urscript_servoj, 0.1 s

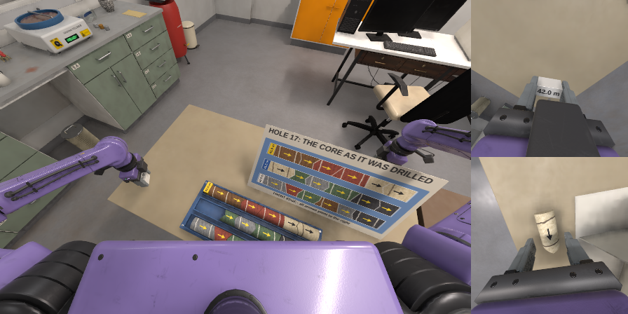R joints 126 60 4 68 -26 -69 -71, 436 -612 79, -10 4 -99, -92 37 11, 58. L joints 134 88 25 122 -76 -85 -22, 380 379 87, 0 1 -100, -99 -15 0, 46. Torso joints 847. Base. Head 0 59. Camera 118 0 697, 52 0 -86, 0 -100 0
servoj([2.1907, 1.0506, 0.0740, 1.1793, -0.4548, -1.2109, -1.2360]) # right
rq_move(96) # right
servoj([2.3363, 1.5312, 0.4319, 2.1284, -1.3261, -1.4791, -0.3788]) # left
rq_move(129) # left
set_torso([0.847])
set_base([0.000, 0.000, 0.0000])
set_head([0.0016, 1.0293])

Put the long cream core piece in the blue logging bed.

servoj([2.1859, 1.0519, 0.0762, 1.1790, -0.4575, -1.2016, -1.2392]) # right
rq_move(163) # left
set_base([0.000, 0.000, -0.0003])
